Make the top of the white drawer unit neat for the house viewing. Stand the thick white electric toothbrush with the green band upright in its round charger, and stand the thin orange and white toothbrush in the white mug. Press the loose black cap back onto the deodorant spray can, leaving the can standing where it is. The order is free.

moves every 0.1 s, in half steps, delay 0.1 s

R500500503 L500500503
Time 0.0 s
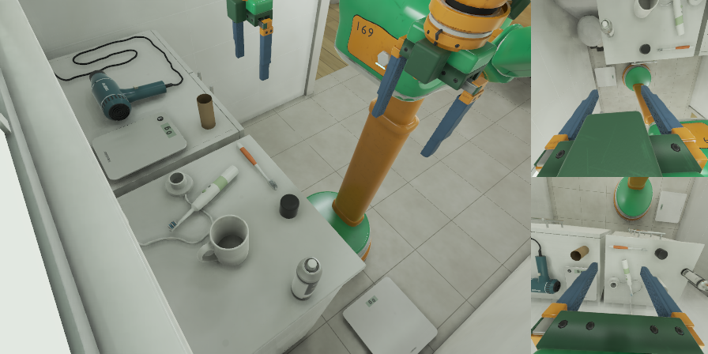C554 R500601392499600501557501418080e497563438 L554582327502600500443501582080e599546329

R502504504 L500504503
R503514503e501514498 L503512503e497514500
R502526501e500526497 L503524503e497526500
R502536501e500536497 L500536503e497536500
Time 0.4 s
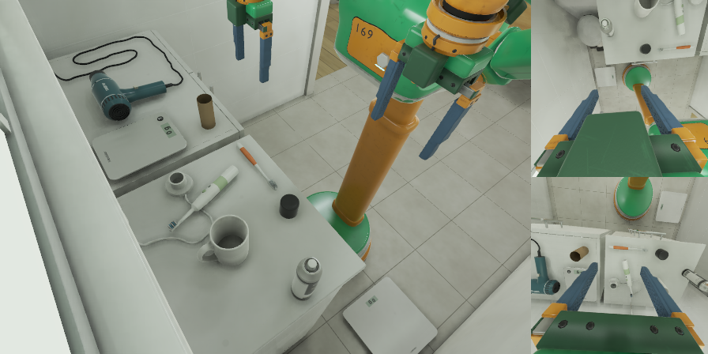C554 R500603392499600501557501418080e497564438 L555584327502600500443501582080e599547329

R500546503e499544502 L500548503e500542497
R500550503e499546502 L503550503e500546497
R502546501e500546500 L503546503e498544499
R503542503e500544497 L500542503e497542500
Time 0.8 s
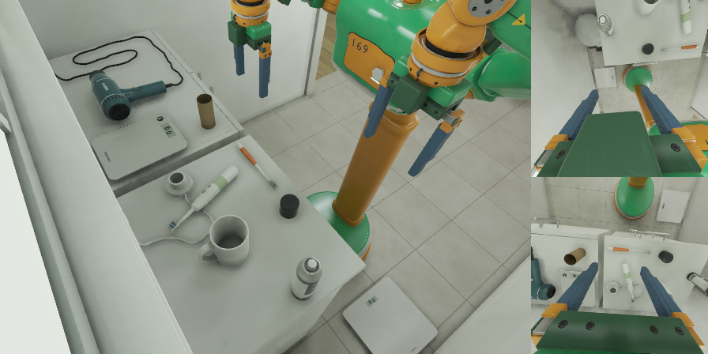C554 R500615392499600501557501418080e497576438 L554596327502600500443501582080e600558329

R503540503e498542499 L500540503e497542500
R500538503e501540498 L502538504e497540500
R500538503e501540498 L503538503e497540500
R502540501e501540498 L502540501e497540500
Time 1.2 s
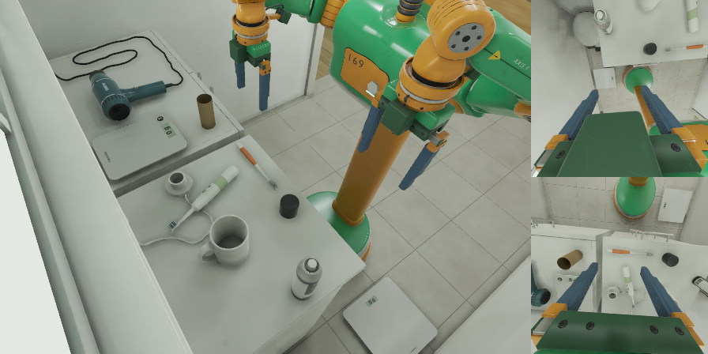C554 R500623392499600501557501418080e497585438 L554604327502600500443501582080e600567329

R502540501e501542498 L502540501e497540500
R503540503e500542500 L500540503e497542500
R502542504e500542500 L502540504e497542500
R500542503e500544500 L502542504e497542500
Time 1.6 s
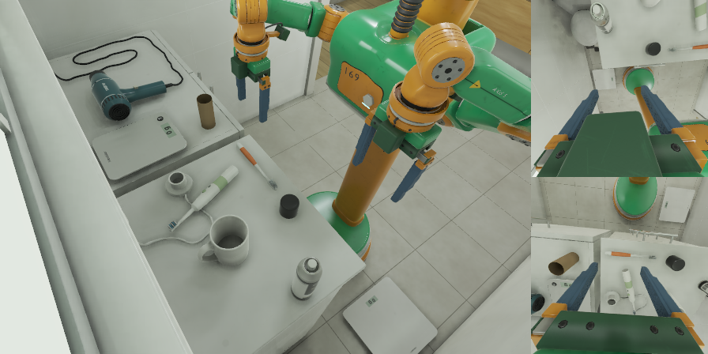C554 R500633392499600501557501418080e497594438 L554613327502600500443501582080e600576329

R500542503e500544497 L502542501e498542499
R502538501e500540497 L502538501e497540500
R502528501e503534497 L500528503e495536503
R502514501e503520497 L500514503e493522505
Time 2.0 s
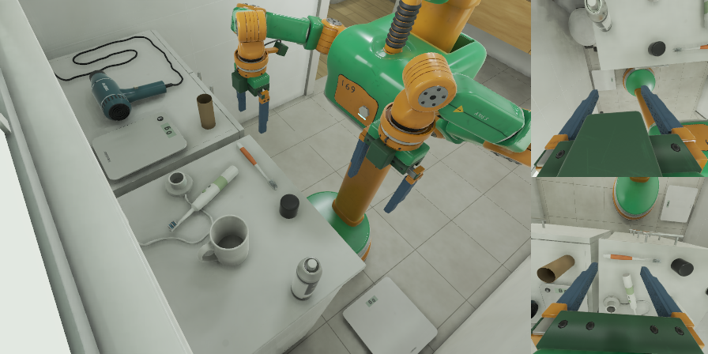C554 R500640392499600501557501418080e497601438 L554621327502600500443501582080e600583329

hold
R502502504
R502502504
hold
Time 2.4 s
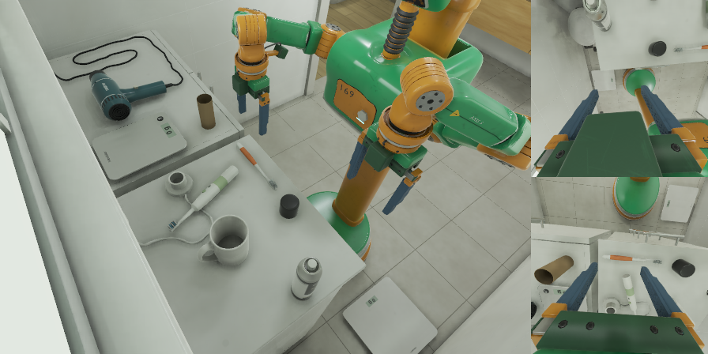C554 R500641392499600501557501418080e497603438 L554622327502600500443501582080e599586329

hold
R503502497500510500460
R506504492500524500460e505486497
R507508485502544501462e512472494
R508514478502560504500e516466490 L503500503
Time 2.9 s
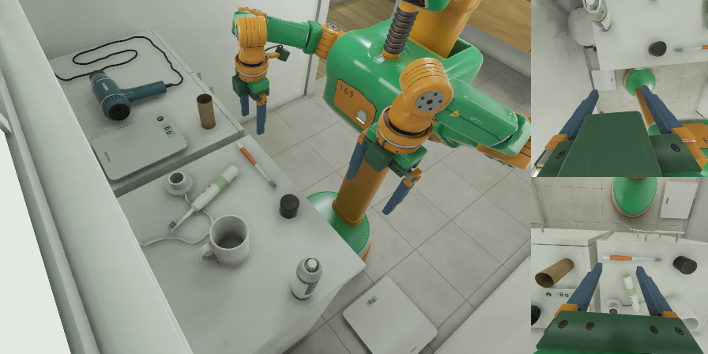C554 R500642390499600502546502411042e499600437 L554622327502600500443501582080e599586329

R509518474500570503500e517468483
R507522472500574503500e515480479
R507524472499576504500
R507528472499576504500
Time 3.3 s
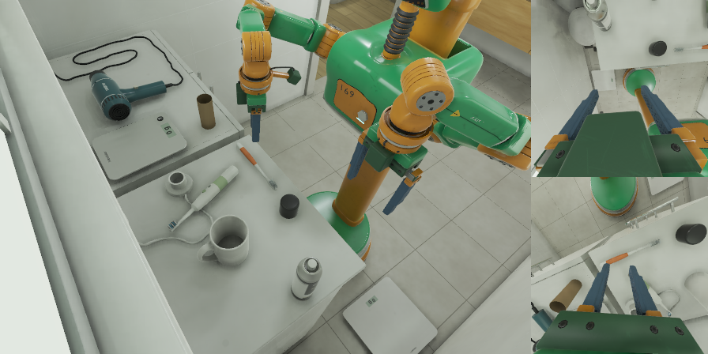C554 R501646384498600505495505400036e502595432 L555622327502600500443501582080e599586329

R509532474499576504500
R509536474498576506500
R511540473498572506500
R513540477498566506500
